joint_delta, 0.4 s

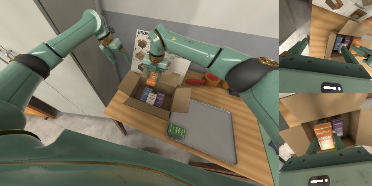R joints 89 1 -87 68 -133 110 39, 512 35 185, -1 -1 -100, -13 -99 1, 49. L joints 73 44 -57 83 119 -106 -122, 562 239 216, 9 -36 -93, -18 -92 34, 110. Torso joints 338. Base. Camera 135 18 582, 54 14 -83, 25 -97 0

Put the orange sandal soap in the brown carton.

R503438500429501490501487 L499500501500500500499500 B500500500
